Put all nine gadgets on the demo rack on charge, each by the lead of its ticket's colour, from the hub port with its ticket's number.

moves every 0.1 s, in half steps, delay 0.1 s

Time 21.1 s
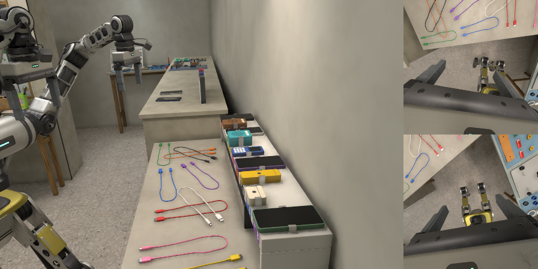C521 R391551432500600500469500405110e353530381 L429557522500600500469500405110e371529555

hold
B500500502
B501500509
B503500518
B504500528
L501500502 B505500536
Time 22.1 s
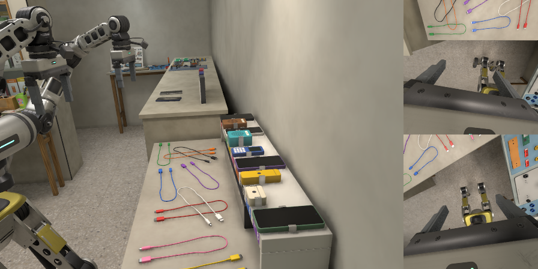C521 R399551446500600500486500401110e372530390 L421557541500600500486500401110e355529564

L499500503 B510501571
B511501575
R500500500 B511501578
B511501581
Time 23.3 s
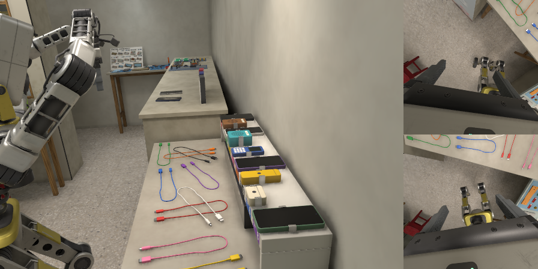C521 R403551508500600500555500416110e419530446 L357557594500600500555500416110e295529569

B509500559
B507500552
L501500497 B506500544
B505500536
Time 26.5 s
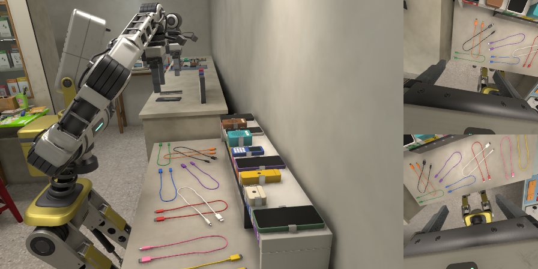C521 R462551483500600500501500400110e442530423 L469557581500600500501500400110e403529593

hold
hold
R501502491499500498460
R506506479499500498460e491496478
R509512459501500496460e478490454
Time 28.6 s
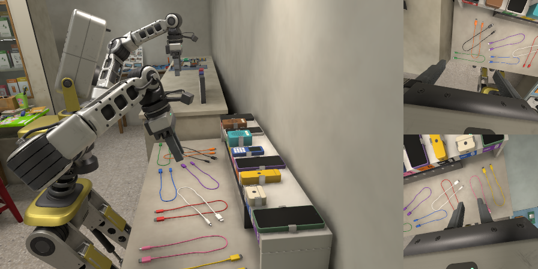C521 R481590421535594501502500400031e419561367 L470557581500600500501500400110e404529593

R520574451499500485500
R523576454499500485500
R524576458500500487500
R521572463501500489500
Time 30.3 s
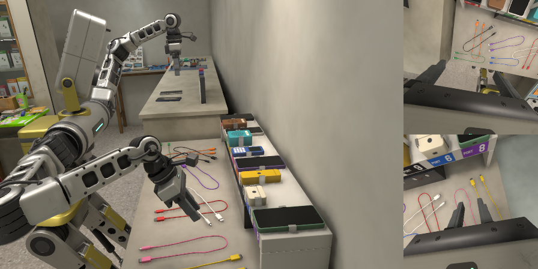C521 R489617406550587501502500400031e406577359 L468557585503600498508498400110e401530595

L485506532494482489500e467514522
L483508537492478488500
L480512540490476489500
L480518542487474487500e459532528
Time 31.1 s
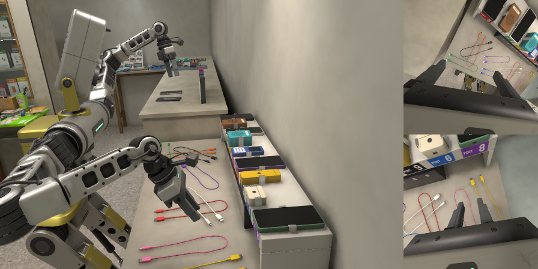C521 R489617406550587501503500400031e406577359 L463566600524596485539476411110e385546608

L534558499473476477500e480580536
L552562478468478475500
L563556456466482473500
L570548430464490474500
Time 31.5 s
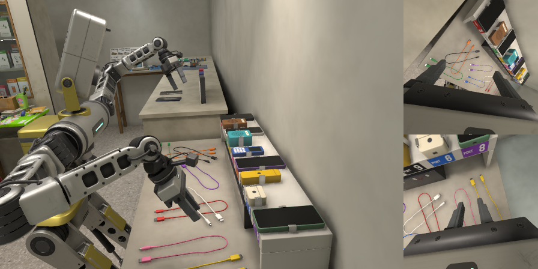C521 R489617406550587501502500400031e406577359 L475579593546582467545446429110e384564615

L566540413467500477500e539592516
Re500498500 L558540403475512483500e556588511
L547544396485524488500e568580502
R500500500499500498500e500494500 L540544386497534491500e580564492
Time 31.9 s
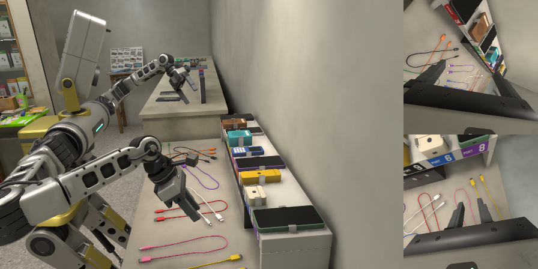C521 R489617406550587501503500400031e406576359 L486588572550570449530431434110e396583617

L534538375505540490500e588548485
Re500508500 L525530367511544490500e594534477
R502496499 L515520362515546487500e597520470
Re501492502 L507512363518546485500e594502465
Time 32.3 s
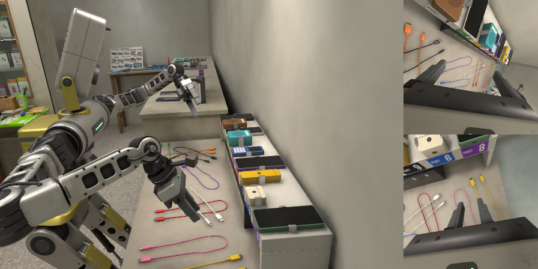C521 R489617406550586501502500400031e406577359 L490594547539571441505435425110e416591612

L498510368524544484500e592490459
L489504373525542481500e584476455
L482506384527540478500e577470453
Re500504500 L478506396528538478500e568462452
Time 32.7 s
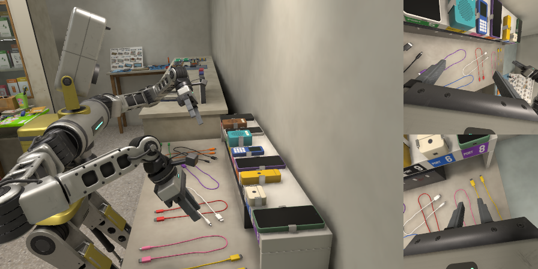C521 R489617406550586501502500400031e406577359 L488595520531577444472451417110e434587603

L476506409529536480500e561456450
L475504420529534480500e551450451
L476512434527530480500e542454454
L478510446525524481500e532458458
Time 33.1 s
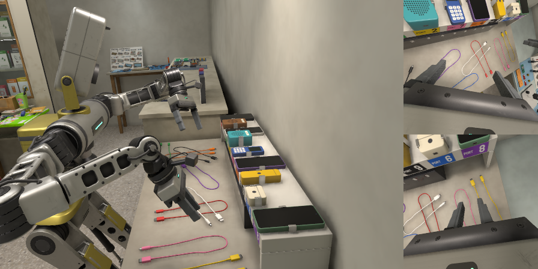C521 R489617406550587501502500400031e406577359 L483597502531583454446476420110e445577592

L480508458524520484500e525458462
L483510468521518487500
L487506475517516488500e515468474
L490508482512512492500
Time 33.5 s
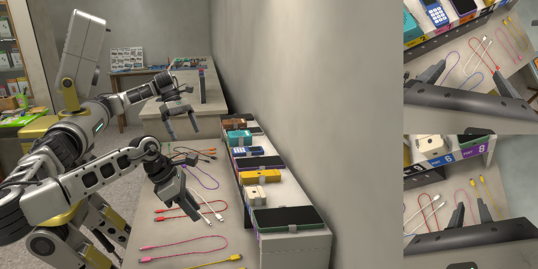C521 R489617406550586501502500400031e406577359 L479599495534586463433495426110e450569584

L494504487508506493500
L496504495505504496500
L499500498e497492499
hold
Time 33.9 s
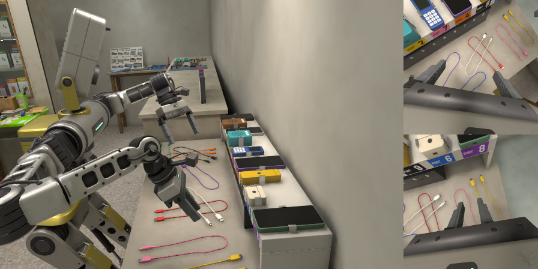C521 R489617406550586501502500400031e406577359 L478600493536587465430500428110e451567583

hold
hold
L504506494500500500460
L509512484500502500460
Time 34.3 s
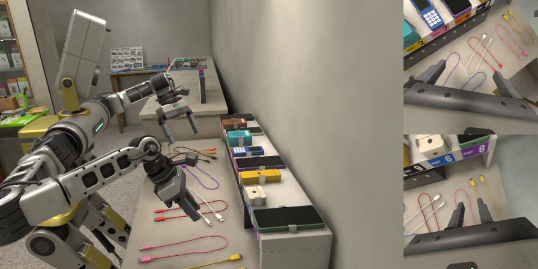C521 R489617406550586501502500400031e406578359 L479600493536587465431500428110e451567582

L518522466500506500460
L524532452500510500500
L529542442500512500500
L533548436500514500500
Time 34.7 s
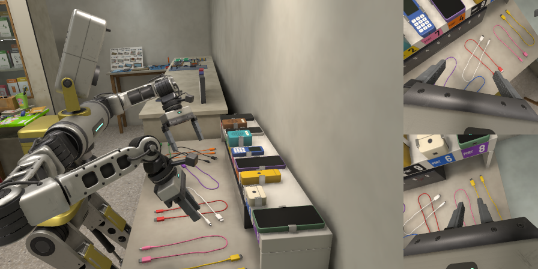C521 R489617406550586501502500400031e406578359 L484608482533587463425500434075e456570574

L535550435500514500460
L535552435499514498460
L535554435499514498500
L535556435498514501500e517528444
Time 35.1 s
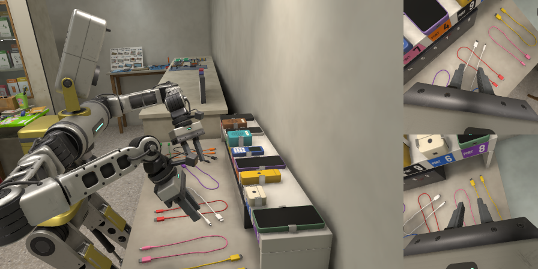C521 R489617406550586501502500400031e406578359 L492619468529587460419500442030e461577562

Re500494500 L536558437498514501500
L535560440499516498500
L532562443499516498500
L530566446500514500500
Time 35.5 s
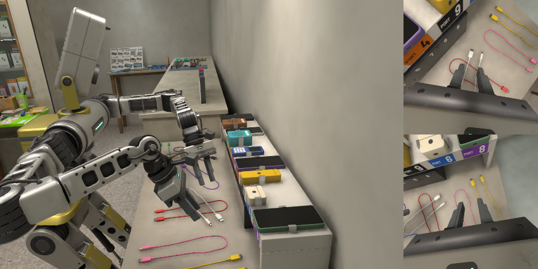C521 R489617406550586501502500400031e406577359 L498631457524587457413500450030e463583549

L530558450499512498500
L524552458499510498500
L516538473500508500500
L510522486
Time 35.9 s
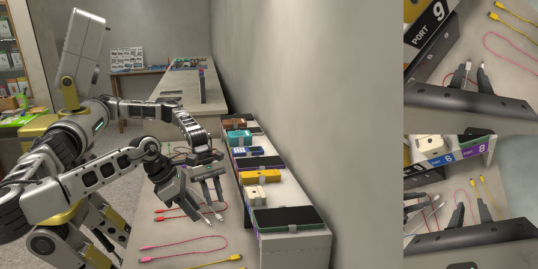C521 R489617406550586501502500400031e406577359 L503642448521587456410500457030e463590539

L506510494497502499500
hold
hold
L500498500
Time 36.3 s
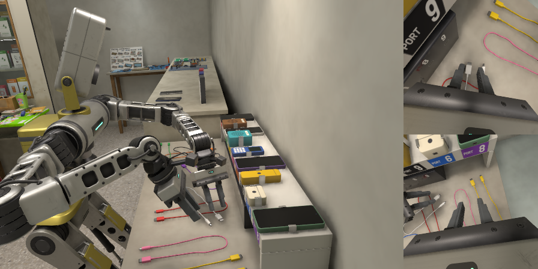C521 R489617406550586501502500400031e406577359 L503643447521586454409500458030e463591538

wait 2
L500504500
L503510501
L503520501500498500500
L503526503500496500500
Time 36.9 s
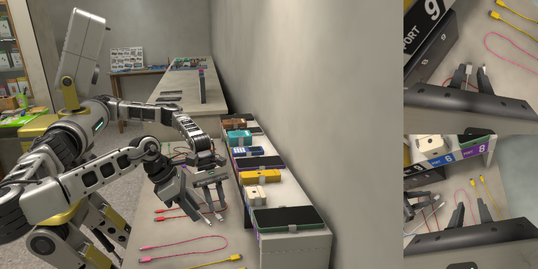C521 R489617406550586501502500400031e406577359 L504646447522586455410500457030e463592538

L501528504500496500500
L501526504500496500500
L501520502
L500514500
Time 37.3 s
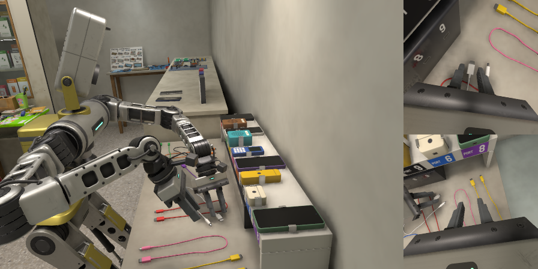C521 R489617406550586501502500400031e406577359 L504650448522586455411500455030e462595538

L500508500
hold
hold
hold
L500500500500498500470
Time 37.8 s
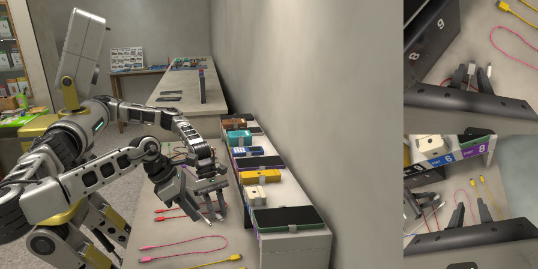C521 R489617406550586501502500400031e406577359 L504651448522587455411500455030e462596538

hold
hold
hold
hold
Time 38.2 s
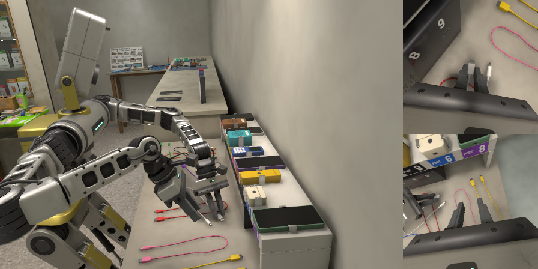C521 R489617406550586501502500400031e406577359 L504651448523587455411500455015e462596538

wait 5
L497494503
L494488506
L490474514500498500500
L486462522
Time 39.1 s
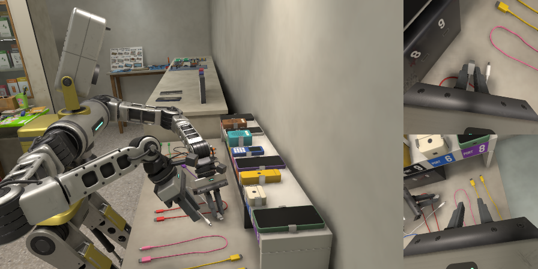C521 R489617406550586501502500400031e406577359 L503649449523586455411500454015e463594540

L484452527500496500500
L481448532501494502500
L479446532501492502500e503462539
Re500500500 L478444535500492500500
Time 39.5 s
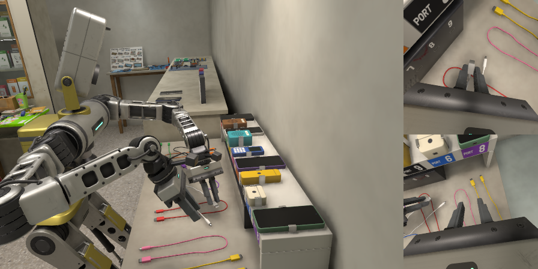C521 R489617406550586501502500400031e406578359 L499638456525586456413500450015e463588548

L475446538502492499500e497466541
L473446540500490500500
L474454542501488502500
L478448541500486500500
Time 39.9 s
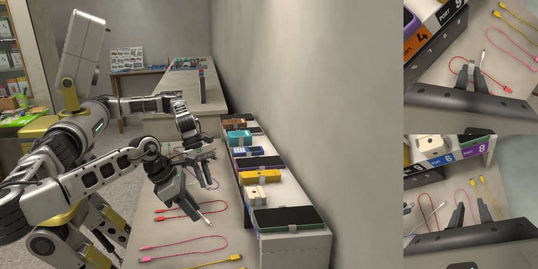C521 R489617406550586501502500400031e406578359 L494628463528586458417500445015e462581557

L477450544501486502500
L477448546501486502500
L479448545500484500500
L479448543500484500500e485462532
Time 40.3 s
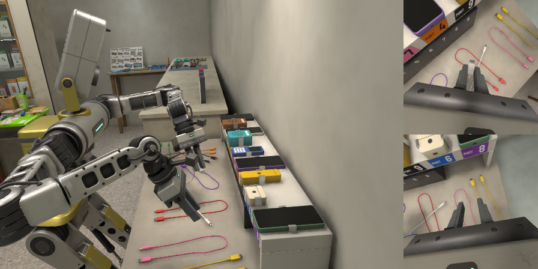C521 R489617406550586501502500400031e406578359 L489615474533586462424500435015e460575566

L480448542502484499500
L480448542500484500500
L482448540501482502500
L483446537501482502500
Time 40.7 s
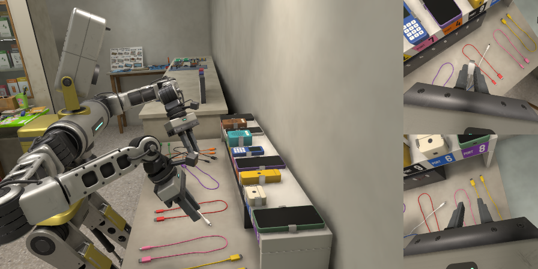C521 R489617406550586501502500400031e406577359 L485606482537586465431500427015e456568572

L484446535502482499500
L487446536500482500500
L487446536500482500500
L487444536500480500500
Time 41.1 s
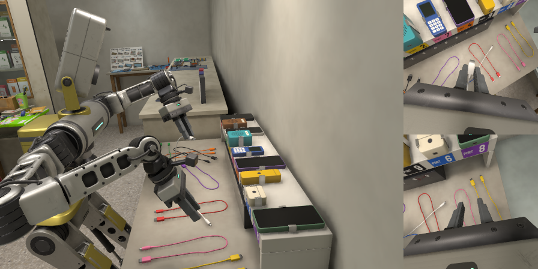C521 R489617406550586501502500400031e406577359 L482594490541587471442500419015e453562576

L486444534500480500500
L486444534501480502500e477462512
L485448532503482501500
L487452525502484499500
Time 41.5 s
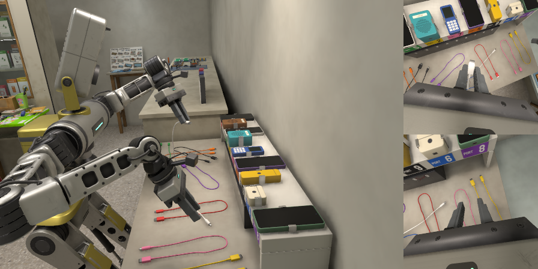C521 R489617406550586501502500400031e406577359 L479582497544587477454500411015e448554579

L491464518500488500500
L495478510500492500500
L499490504
hold
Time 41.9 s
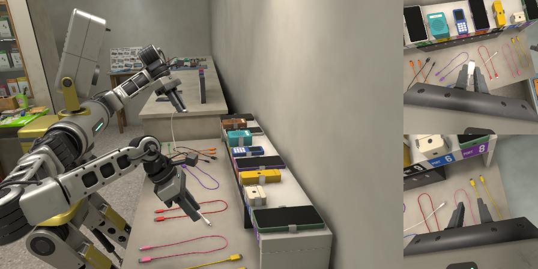C521 R489617406550586501502500400031e406577359 L477575500546587481462501408015e447551579

hold
hold
L499496503
L496490508500502500500
L494478515500504500500
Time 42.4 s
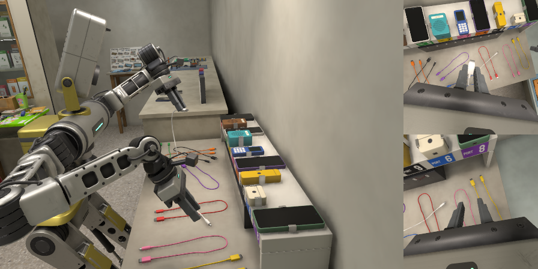C521 R489617406550586501502500400031e406577359 L477574501546587481461501408015e446551579

L492470522498508501500
L487460525500510500500
L485456524500512500500
L484452520500514500500
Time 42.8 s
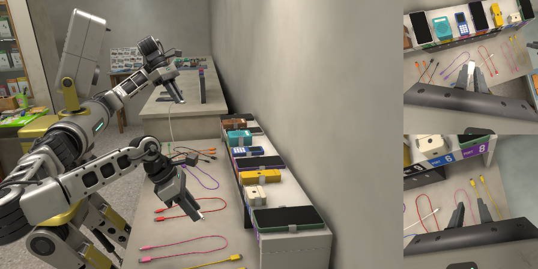C521 R489617406550586501502500400031e406577359 L475566506545587477455500411015e443550583

L484452520500514500500
L482450516500516500500
L480450511500518500500
L478450503500520500500
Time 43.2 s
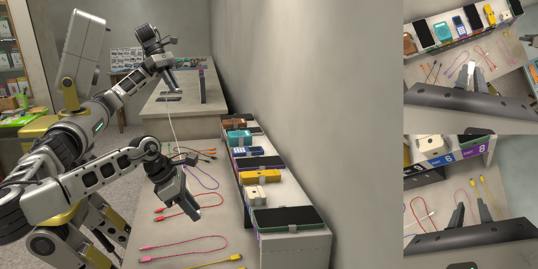C521 R489617406550586501502500400031e406577359 L470554510541586471443500418015e441548585

L474452498500520500500
L473454490500522500500
L473454482500522500500e496476482
L473458475500522500500
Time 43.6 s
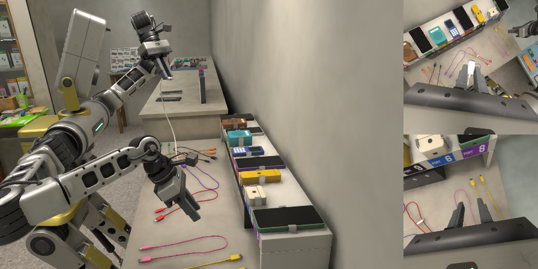C521 R489617406550586501502500400031e406577359 L465546508537586465432500427015e440544582

L471460470500524500500e492470477
L472464465500524500500e488468477
L472468461500522500500
L475470458500520500500
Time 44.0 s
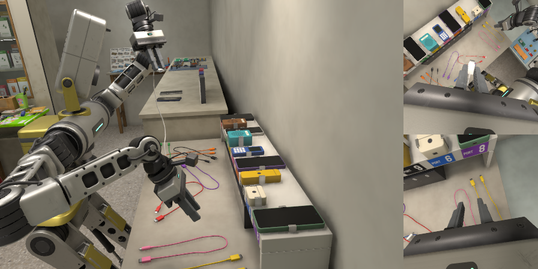C521 R489617406550586501502500400031e406578359 L459538501530587460420500440015e439538576

L478472459500520500500
L479476463500518500500
L481482468500516500500
L488488477500512500500
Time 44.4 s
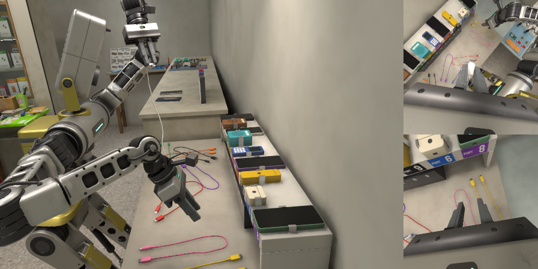C521 R489617406550586501502500400031e406578359 L455533493525587457413500451015e440534569

L492492484
L496496493498502501500
hold
hold
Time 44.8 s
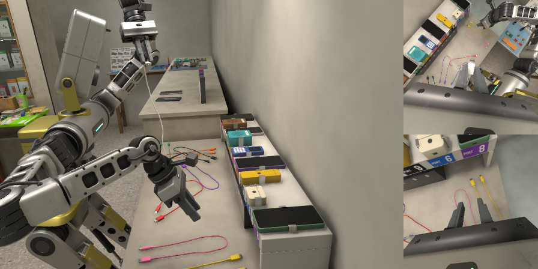C521 R489617406550586501502500400031e406578359 L453532491523586455412500453015e440534567

hold
hold
hold
hold
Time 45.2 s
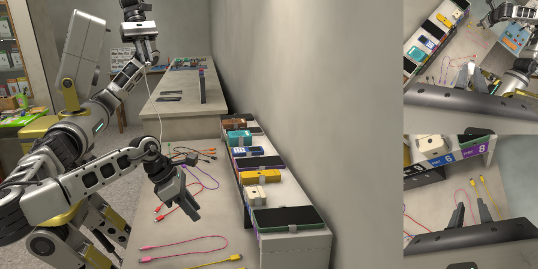C521 R489617406550586501502500400031e406578359 L453532491523586455412499453015e440534567

hold
hold
hold
hold
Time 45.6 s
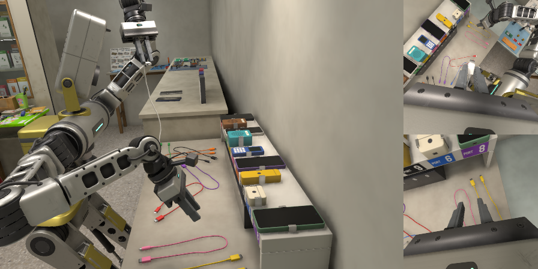C521 R489617406550586501502500400031e406578359 L453532491523586455412499453015e440534567

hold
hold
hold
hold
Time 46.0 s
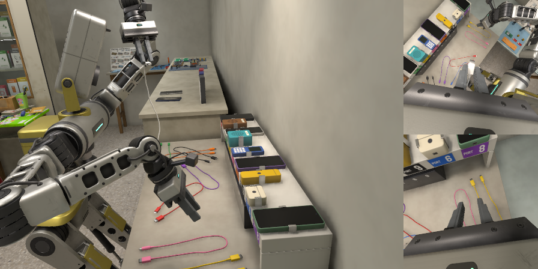C521 R489617406550586501502500400031e406578359 L453532491523586455412499453015e440534567

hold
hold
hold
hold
